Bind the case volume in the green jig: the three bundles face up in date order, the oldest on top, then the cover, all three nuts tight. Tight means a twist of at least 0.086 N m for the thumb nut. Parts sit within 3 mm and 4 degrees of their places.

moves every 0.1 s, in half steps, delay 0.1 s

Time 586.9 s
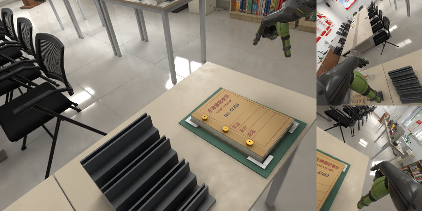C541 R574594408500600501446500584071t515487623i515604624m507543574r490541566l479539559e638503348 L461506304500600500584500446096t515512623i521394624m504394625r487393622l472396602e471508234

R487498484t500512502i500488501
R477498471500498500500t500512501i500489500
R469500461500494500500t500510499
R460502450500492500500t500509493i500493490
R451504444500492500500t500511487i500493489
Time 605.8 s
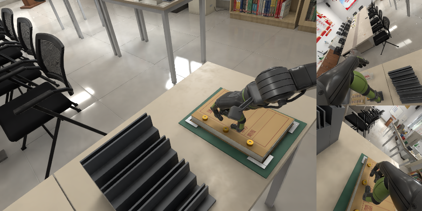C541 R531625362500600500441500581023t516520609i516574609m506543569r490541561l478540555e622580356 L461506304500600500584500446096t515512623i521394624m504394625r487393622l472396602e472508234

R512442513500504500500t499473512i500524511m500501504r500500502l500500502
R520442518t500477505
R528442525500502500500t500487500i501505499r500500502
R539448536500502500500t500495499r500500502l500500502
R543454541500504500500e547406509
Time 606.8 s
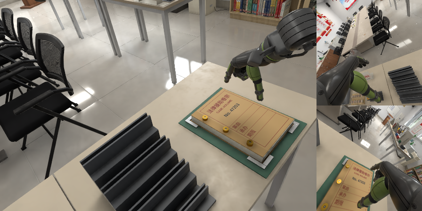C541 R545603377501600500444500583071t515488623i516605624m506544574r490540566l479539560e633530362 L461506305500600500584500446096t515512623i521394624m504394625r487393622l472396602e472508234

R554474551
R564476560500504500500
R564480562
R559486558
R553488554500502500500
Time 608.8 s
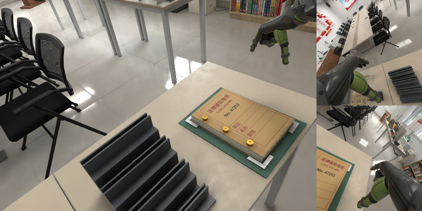C541 R571596403500600500447501585071t515488623i516605624m506544574r490540566l479539560e633500349 L461506304500600500584500446096t515512623i521394624m504394625r487393622l472396602e472508234

hold
hold
hold
hold
hold
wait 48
done
